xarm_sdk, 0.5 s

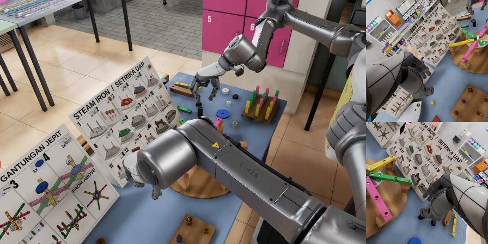R 582 23 145, 5 2 -100, 90 43 6, 30, tips 15 27 134, 26 74 136, 7 74 135, -11 44 71. L 483 533 244, 0 0 -100, -92 40 0, 32, tips 15 -27 134, 25 -75 135, 7 -75 135, -11 -44 71. Base. Camera 205 849 804, 38 -65 -66, -87 -48 -2
right.set_servo_cartesian([581.7, 22.8, 145.2, 176.7, 0.1, 115.8])
right.set_gripper_position(249)
right.move_thumb(14.7, 27.3, 134.2)
right.move_index(26.0, 73.7, 135.8)
right.move_middle(6.7, 74.0, 135.4)
right.move_ring(-10.8, 43.7, 71.2)
left.set_servo_cartesian([483.3, 532.8, 243.5, -179.8, 0.0, -113.6])
left.set_gripper_position(264)
left.move_thumb(14.6, -26.5, 134.2)
left.move_index(25.3, -74.8, 135.1)
left.move_middle(6.7, -75.2, 135.4)
left.move_ring(-10.8, -43.6, 71.4)
base.move(0.0, 0.0, 0.0)

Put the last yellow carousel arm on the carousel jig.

right.set_servo_cartesian([618.3, -25.9, 142.8, 176.7, -0.1, 135.2])
right.set_gripper_position(247)
right.move_thumb(14.9, 26.6, 134.0)
right.move_middle(6.7, 74.6, 135.5)
right.move_ring(-10.8, 43.7, 70.5)
left.set_servo_cartesian([483.4, 532.7, 243.9, -179.8, 0.1, -113.6])
left.set_gripper_position(263)
left.move_thumb(14.4, -25.8, 134.2)
left.move_index(25.3, -74.0, 135.1)
left.move_middle(6.7, -75.6, 135.4)
left.move_ring(-10.8, -43.6, 71.5)
